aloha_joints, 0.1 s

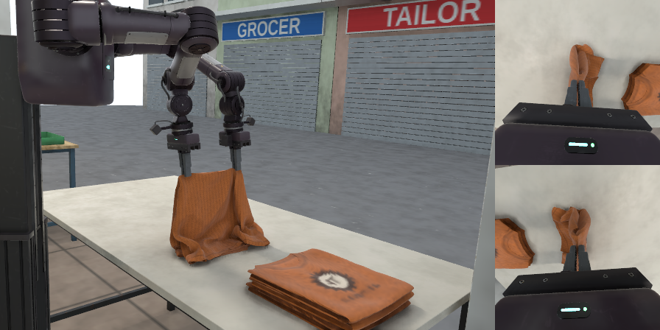R joints 94 -12 -112 94 -69 -5 160, 345 116 253, 12 0 -99, -58 81 -7, 4. L joints 99 44 -122 97 -60 -2 -3, 513 240 252, 12 0 -99, 58 -81 7, 3. Torso joints 937. Base. Camera 355 -1239 524, 13 98 -18, 99 -12 5
[1.723, 0.771, -2.125, 1.688, -1.042, -0.041, -0.047, 0.03, 1.634, -0.211, -1.957, 1.638, -1.199, -0.083, 2.796, 0.04, 0.937, 0.000, 0.000, 0.000]

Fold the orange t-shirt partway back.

[1.720, 0.777, -2.161, 1.684, -1.014, -0.037, -0.058, 0.05, 1.577, -0.228, -1.950, 1.594, -1.214, -0.111, 2.773, 0.00, 0.933, 0.000, 0.000, 0.000]
